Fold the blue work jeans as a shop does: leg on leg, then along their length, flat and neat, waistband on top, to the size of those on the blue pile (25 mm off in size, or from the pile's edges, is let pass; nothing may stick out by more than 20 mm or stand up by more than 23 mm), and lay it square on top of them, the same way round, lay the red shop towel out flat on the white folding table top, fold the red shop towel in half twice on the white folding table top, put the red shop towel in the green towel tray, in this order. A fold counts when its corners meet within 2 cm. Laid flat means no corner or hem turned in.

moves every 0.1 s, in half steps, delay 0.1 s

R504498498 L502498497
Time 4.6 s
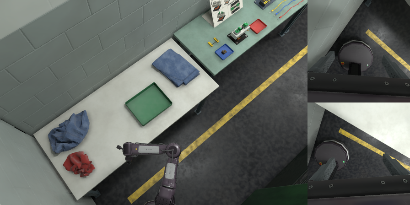C568 R462980336500600500529500596110e533895328 L415999230500600500529500596110e468977164

B501498498
B505493494
B511486488
B516478482
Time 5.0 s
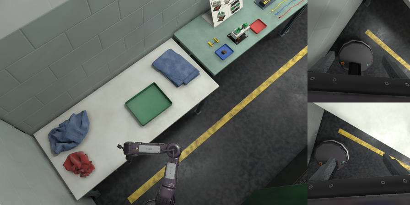C568 R463980338500600500530500595110e534895330 L414999233500600500530500595110e467977166

L498502506 B521471477
B525465472
B528460467
B531455463
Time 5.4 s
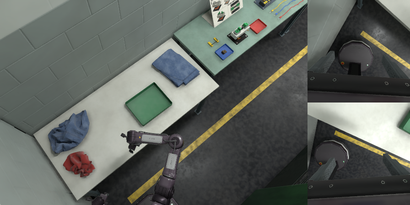C568 R469980359500600500537500593110e538895343 L412999258500600500537500593110e461977184

B533452460
B535449457
R503498495 B537446455
B538445455
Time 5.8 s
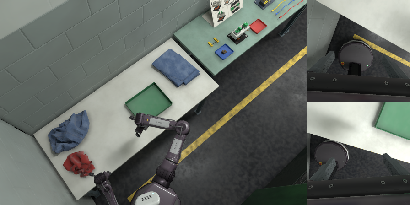C568 R483980390500600500549500587110e549895364 L413999297500600500549500587110e452977217

B538444455
B538445455
B536447456
B534450459
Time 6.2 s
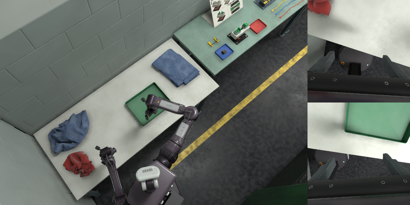C568 R502980422500600499561500579110e564895387 L420999340500600500561500579110e447977255

B532453462
B530458465
B526464469
B522470474
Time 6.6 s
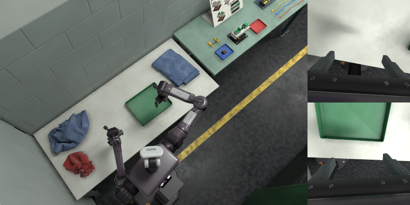C568 R523981449500600499570500571110e583895408 L432999378500600500570500571110e448977293

B517476480
B513482486
B508489491
hold
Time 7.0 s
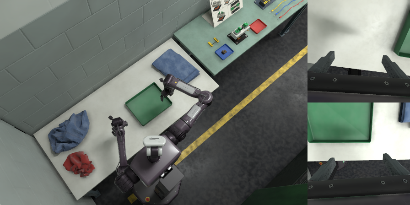C568 R531980457500600499573500568110e589896414 L437999391500600500574500568110e450977305

hold
hold
hold
hold
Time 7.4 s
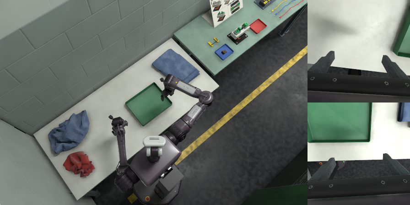C568 R532980457500600500574500568110e590895415 L437999390500600500574500568110e450977306

R507500504 L494500501
R501498498 L501500498
R498498492
hold
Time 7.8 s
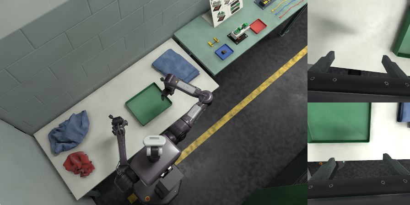C568 R532980458500600499574500568110e589895415 L438999391500600500574500568110e450977307

R502496494
L499498497
hold
hold
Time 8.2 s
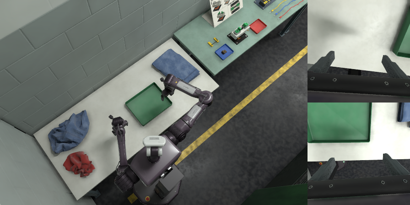C568 R532980457500600500574500568110e589895415 L437999391500600500574500568110e450977307

hold
hold
hold
R513492506e497486501 L484506502507500504500
R524488518500502500500e497474498 L468512508512500511500
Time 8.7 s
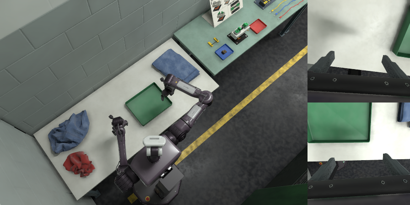C568 R533980458500600499574500568110e589894415 L436999392499600502574500568110e449977306

R528486526e492466497 L456512509514500512500
R529486529e489462498 L447508507514500512500
R535480534502504501500e488454497 L435506507514496512500
R541476540503508502500e486450493 L422506505512494511500
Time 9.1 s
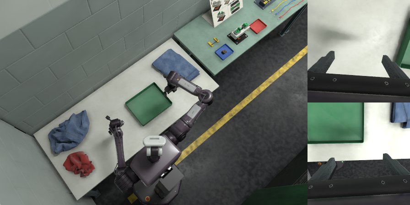C568 R538977465500600499575501567110e588889414 L426999394491599511573500568110e446978303

R545476548504508501500e481456497 L414504502512492511500
R547476551504508501500 L408500500511492512500
R545474552503508502500 L405496501511492512500
R544476549502506501500 L406494496510492510500
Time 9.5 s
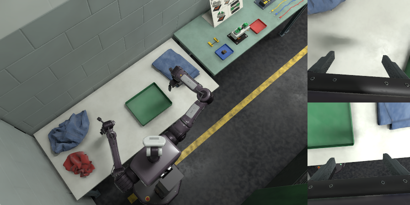C568 R549972478498600502579500561110e585880413 L404999395480596519569500573110e440977301

R545474548502506501500 L410484487507492504500
R546474546502506501500 L413476479502492501500
R546474543504504501500 L416472474498492499500
R545476540503504499500 L416470470498492499500
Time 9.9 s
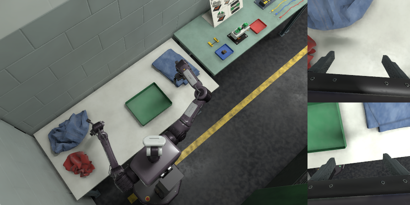C568 R560967489497600503581500558110e581878415 L384999391478596520564499577110e437976304

R546478539502506501500 L416472470498492499500
R546478539 L413476472498492499500
R546478539503504499500 L413476472498492499500
R547478541503506499500 L413474472498492499500
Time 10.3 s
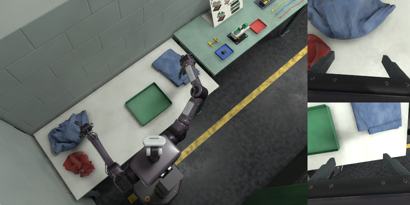C568 R569963498497600504583501556110e576878418 L367995386478596517560499580110e432973308

R550480541502506501500 L414472470498492499500
R549482535502504501500 L420470472498492499500
R528488519503502499500 L454480483498494499500
R511494502 L487492491
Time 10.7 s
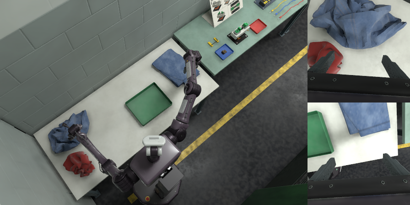C568 R579959507496600505585500553110e565881425 L349989381479597514555500583110e422966313

hold
hold
hold
hold
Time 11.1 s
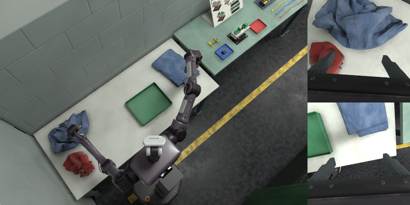C568 R579959507496600506585500553110e566881425 L349989380478597514555500584110e422966312

R497498493
R497496491 L499498494
hold
hold
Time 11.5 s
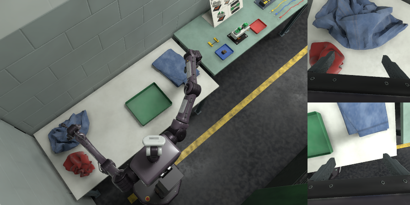C568 R579959507496600506585500553110e566881425 L349989380478597514555500584110e422966312

R500498493
hold
hold
hold
R504498491
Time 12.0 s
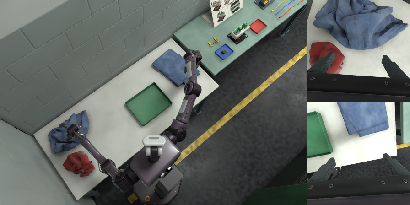C568 R579959507496600506585500552110e566881425 L349989380478597514555500584110e422966312

R510498490501502503500
R513500487501504506500
R519502486501506506500
R522504481500506507500
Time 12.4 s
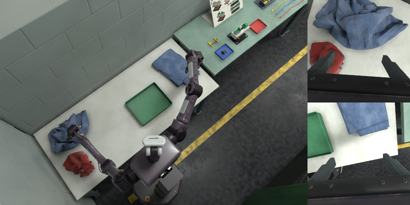C568 R581959505494600506586502551110e568881424 L349989380478597514555500584110e422966312

R525508478500506510500e524504490
R526512476500508510500
R524518472499508512500
R521524469500508514500
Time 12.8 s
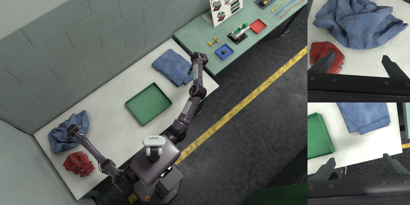C568 R587962502487599506588509546110e575882421 L349989380479597514555500584110e422966312

R517532468499508516500
R511538466497508519500e533524486
R500546464497508522500
R487552462497506522500
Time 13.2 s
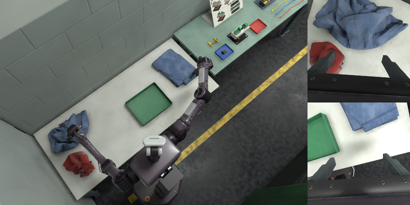C568 R590972495472596506589524539110e586889416 L349989380478597514555500584110e422966312

R474558460496504524500
R456562461495504525500e527546485
R438564463494502527500
R418562464494498530500
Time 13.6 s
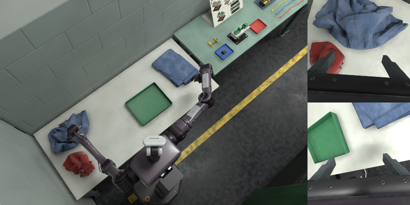C568 R583984488456590503584540536110e591897414 L349989380478597514555500584110e422966312

R401560464495494533500
R380554467495490533500
R361544466495488533500e489562505
R344530467496484534500
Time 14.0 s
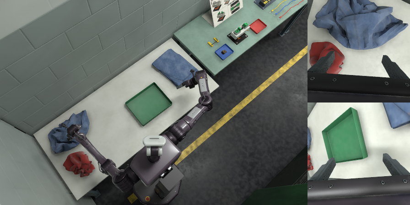C568 R559998482436576496570561538110e593910413 L349989380478597514555500584110e422966312

R321514468498480535500
R314500464499478533500
R309486460500476532500
R307474454501472530500e431546531
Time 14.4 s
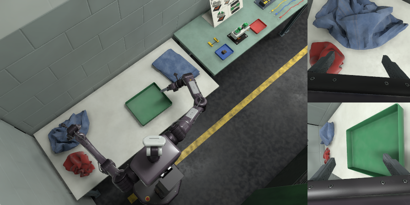C568 R519999476420557483545577545110e586925416 L349989380479597514555500584110e422966312

R306466444502468526500
R311466430504466519500
R317472414504464512500e403522533
R328482398505462503500
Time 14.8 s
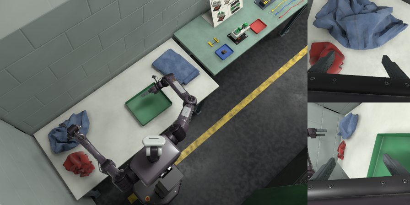C568 R476995462418543463518582554110e569935422 L349989380478597514555500584110e422966312

R344494387511460495500e384500528
R363504381515458488500
R384508385520458485500e378478516
R409512392524458482500
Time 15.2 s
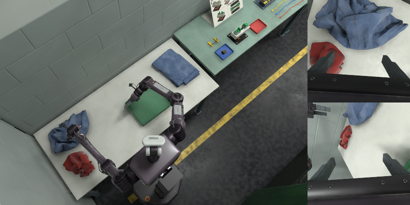C568 R440995435439553442502575566110e539934429 L349989380478597514555500584110e422966312

R429510408530460481500e390460502
R443508423532464481500
R456504441537466481500e401448489
R466504458538468483500
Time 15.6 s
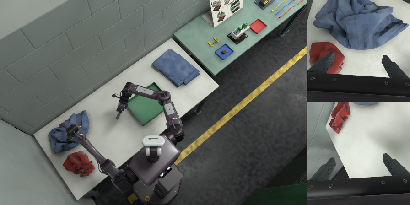C568 R427997419462572442491560580110e523928429 L348989380479597514555500584110e422966312

R475500473539472485500e416444477
R478496485541476486500
R483492496539478488500e433448471
R489490505537480489500
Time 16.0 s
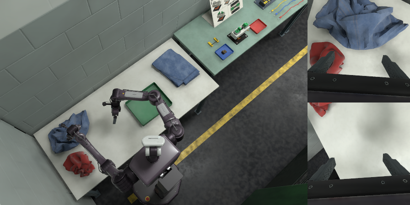C568 R420997415484592464477532592110e503913424 L348989380478597514555500584110e422966312

R489486512534482492500e450458471
R492486516532486492500
R493484517529488493500
R496482517523490494500e466472472
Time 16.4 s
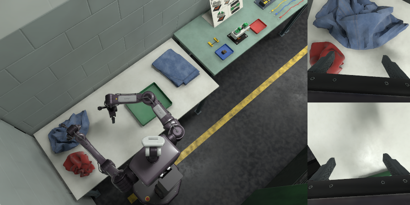C568 R418995418492598484468513594110e496906419 L348989380479597514555500584110e422966312

R498486513519492496500
R499488512516496498500
R503492507508498498500
R503496502503498499500
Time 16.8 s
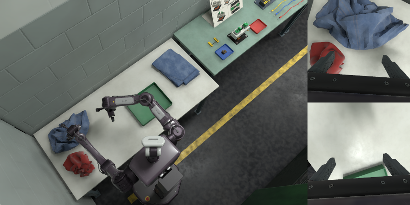C568 R416992421495600497463501593110e491900415 L348989380478597514555500584110e422966312

R503498499
hold
hold
hold
hold
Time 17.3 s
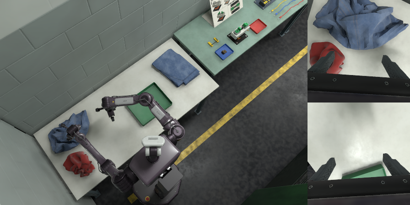C568 R416992421495600498463500593110e491900415 L348989380479597514555500584110e422966312

R504498501
R509500501
R509500501
hold
hold
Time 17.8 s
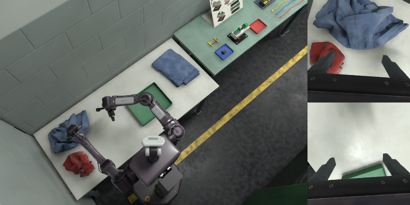C568 R417992422495600498463500593110e492900416 L348989380479597514555500584110e422966312

hold
B503502499
B511507497
B521514494
B529519492
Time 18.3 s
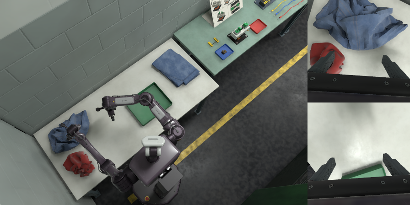C568 R415991423495600498464500593110e487900417 L347988382478596515555500583110e417966314

R493504500501500498500 B534522490
R497500498 B537523489
B537522489
B533520491
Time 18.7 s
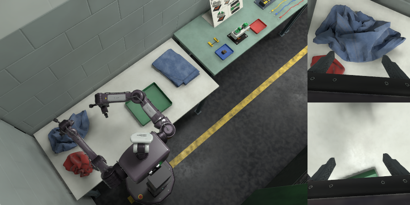C568 R401992430496600498466500594110e476900421 L331990391479597515558500582110e403965320

B526516493
B517511495
B507505497
hold
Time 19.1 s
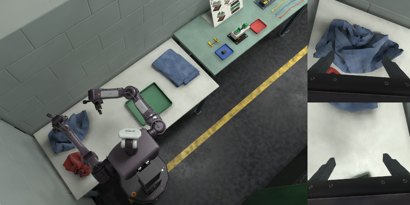C568 R391992436496600498468500595110e466900427 L320990399480597515560500580110e390966326

hold
hold
hold
hold
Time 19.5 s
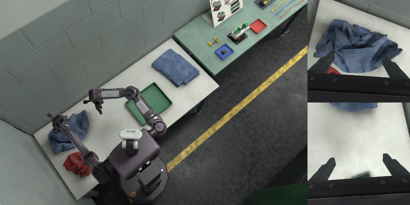C568 R392991436495600499469500595110e466900426 L321989399479596516560500580110e390966326

hold
hold
hold
hold
